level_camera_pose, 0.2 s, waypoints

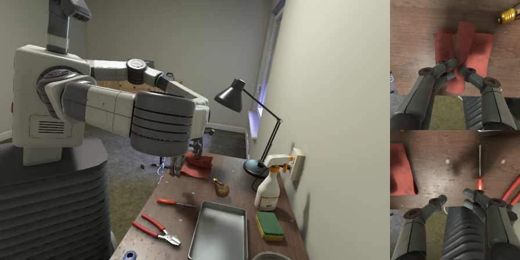R -27 434 702, 1 100 0, -22 0 -98, 30, tips 0 -24 146, 12 23 147, -12 23 146. L 57 463 905, 14 99 -3, -22 0 -98, 1, tips 0 15 145, 12 -3 147, -12 -4 146. Camera 1297, 3 35 94, 100 -9 0
R493609426501600500478500402030t500500500i500500500m500500500 L514616476514599497478500402001t500500500i500500500m500500500

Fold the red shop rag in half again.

L513620472510599497478499402000t500471483i500523487m500521488
